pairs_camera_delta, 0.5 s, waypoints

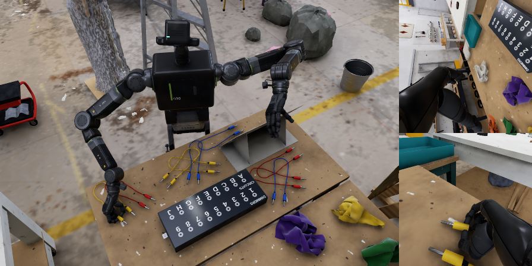R -388 420 1442, 40 80 45, -66 59 -46, 2, tips 17 33 106, 20 58 107, 6 44 70, -10 40 62, -21 40 56. L 335 -23 1202, 48 86 19, 76 -51 39, 96, tips 15 12 123, 21 -106 124, 4 -106 125, -13 -107 122, -28 -104 102. Base. Camera 1365, -3 -64 -77

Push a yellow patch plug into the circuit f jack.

R: position x=+0 y=-14 z=-18 rotation rx=-0.1 ry=-1.9 rz=-2.3 grip=-2 thumb thumb_x=+3 thumb_y=+16 thumb_z=-9 index index_x=+2 index_y=-17 index_z=-10 middle middle_x=+0 middle_y=+0 middle_z=-6 ring ring_x=+0 ring_y=+1 ring_z=-4 little little_x=+0 little_y=+1 little_z=-4 | L: position x=+0 y=+0 z=+0 rotation rx=-0.1 ry=+0.0 rz=+0.0 thumb thumb_x=+0 thumb_y=+0 thumb_z=+0 middle middle_x=+0 middle_y=+0 middle_z=+0 | base forward=+0 left=+0 turn_left=+0.0
